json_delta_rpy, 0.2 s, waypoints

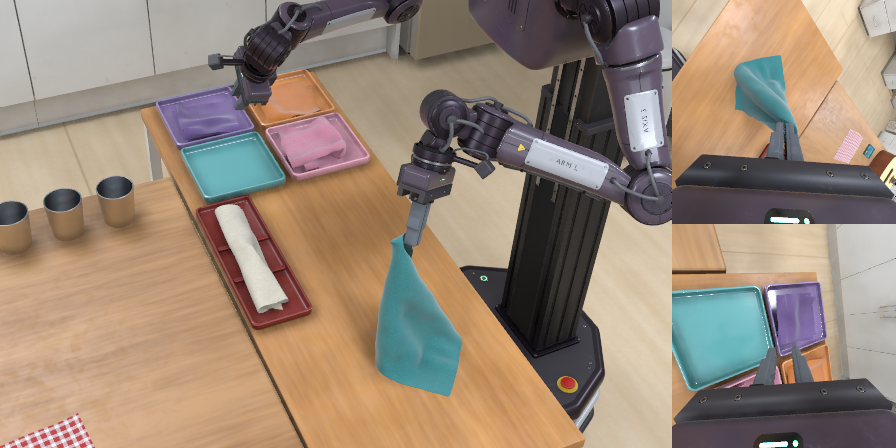R 504 -331 137, 13 -51 -85, -13 -86 49, 22. L 420 257 219, 35 30 -89, 76 47 45, 2. Base. Camera 1067 1300 1339, -33 -67 -67, -91 42 3

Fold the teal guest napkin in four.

{"right": {"position": {"x": 0.0, "y": 0.0, "z": -0.1}}, "left": {"position": {"x": 8.6, "y": -25.0, "z": 22.2}, "rotation": {"roll": 2.4, "pitch": -1.1, "yaw": -6.8}, "grip": 0.04}, "base": {"forward": -0.1, "left": 0.0, "turn_left": 0.0}}
